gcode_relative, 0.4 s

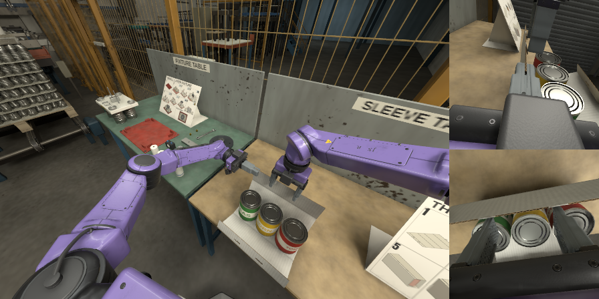R 499 -39 1021, 0 0 -100, -31 -95 0, 75. L 555 71 1006, -31 -95 0, -95 31 0, 1. Base. Camera 127 32 1481, 70 29 -66, 38 -92 0

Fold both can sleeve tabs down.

T1 G91 G1 X-40.2 Y13.2 Z-9.8 A0.0 B0.0 C0.0 S87.4
T2 G91 G1 X0.0 Y0.0 Z0.0 A0.0 B0.0 C0.0 S0.0
